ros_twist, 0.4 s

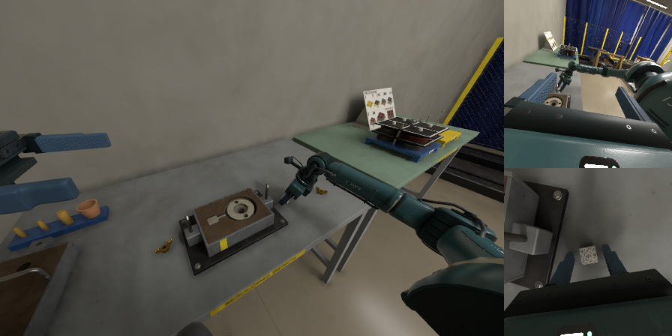R 546 -291 20, 33 29 -90, 65 -76 0, 53. L 340 121 375, 10 -99 -7, -99 -10 0, 110. Base. Camera 115 -25 478, 80 -24 -55, -28 -96 0

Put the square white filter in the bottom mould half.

right_twist: {linear: {x: 0.000, y: 0.000, z: 0.000}, angular: {x: 0.00, y: 0.00, z: 0.00}}
right_gripper: {position: 0.024}
left_twist: {linear: {x: 0.000, y: 0.000, z: 0.000}, angular: {x: 0.00, y: 0.00, z: 0.00}}
left_gripper: {position: 0.110}
cmd_vel: {linear: {x: 0.000, y: 0.000}, angular: {z: 0.000}}
